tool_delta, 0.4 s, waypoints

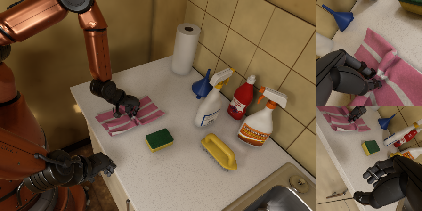R -118 627 307, 0 100 0, 65 0 76, 27, tips 13 19 105, 18 59 105, 3 59 105, -11 59 102. L -46 755 643, 1 100 0, -85 1 -52, 0, tips 13 -31 105, 18 -42 106, 7 -42 106, -11 -38 102. Camera 768, 6 73 68, 100 -8 0

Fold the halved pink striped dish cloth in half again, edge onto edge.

R500501500500500500501t500499500i500501500m500501500r500500500 L499502471500500500500t503469484i497518490m497508495r500499500
